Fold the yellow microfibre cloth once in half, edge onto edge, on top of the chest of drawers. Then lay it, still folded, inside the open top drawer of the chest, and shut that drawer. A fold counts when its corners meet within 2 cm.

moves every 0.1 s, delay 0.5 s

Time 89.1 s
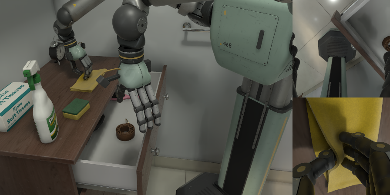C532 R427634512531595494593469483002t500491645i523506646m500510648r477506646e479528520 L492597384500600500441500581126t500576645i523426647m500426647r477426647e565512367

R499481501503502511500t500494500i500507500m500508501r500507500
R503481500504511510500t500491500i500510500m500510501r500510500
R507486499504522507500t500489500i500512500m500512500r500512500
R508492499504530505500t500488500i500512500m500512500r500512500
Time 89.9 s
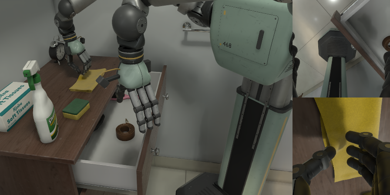C532 R424628512519598496595481475018t500481645i523517647m500517646r477517646e483522526 L492597384500600500441500581126t500576645i523426647m500426647r477426647e565512367

R509499499504535502500i500507500m500507500r500507500
R509499498503536503500
R509499498503536503500
R508499498504536502500
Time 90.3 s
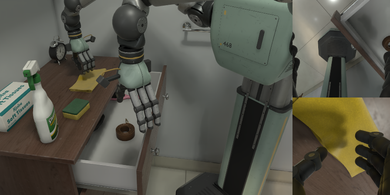C532 R427626512511599494573488432045t500468645i523531647m500531646r477530647e488523537 L492597384500600500441500581126t500576645i523426647m500426647r477426647e565512367

R508499498503533502500
R506500498502520501500
R503499499
R502499500500501500500
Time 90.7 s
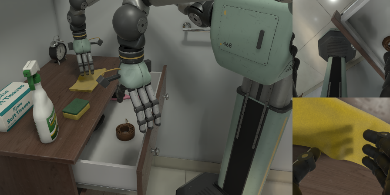C532 R430626511504600496527495404064t500458645i523540647m500540646r477540647e490526545 L492597384500600500441500581126t500576645i523426647m500426647r477426647e565512367

hold
hold
R502507501
R502515501
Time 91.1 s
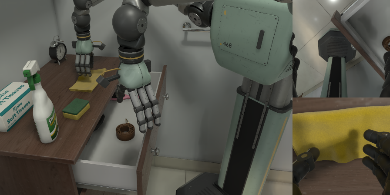C532 R432627510500600500483500401065t500458645i523541647m500541646r477540647e492528549 L492597384500600500441500581126t500576645i523426647m500426647r477426647e565512367

R502516500
R501512500
R502506500
hold
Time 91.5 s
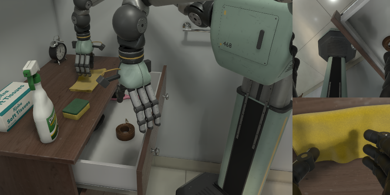C532 R432627510500600500482500402065t500458645i523541647m500541646r477540647e492529549 L492597384500600500441500581126t500576645i523426647m500426647r477426647e565512367

hold
R501498500501500500500
hold
hold
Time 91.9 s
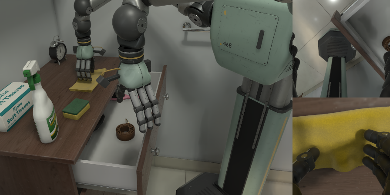C532 R432633511500600500482500402065t500458645i523541647m500541646r477540647e490531548 L492597384500600500441500581126t500576645i523426647m500426647r477426647e565512367

R502499500
R502501500
R502503499499501501500
R502504499
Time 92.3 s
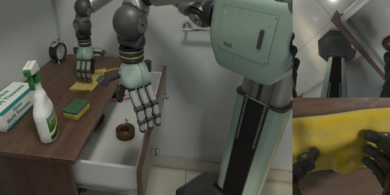C532 R432634511500600500482500402065t500458645i523541647m500541646r477540647e490531548 L492597384500600500441500581126t500576645i523426647m500426647r477426647e565512367

R502504500
R502505500
R502505500
R502498500
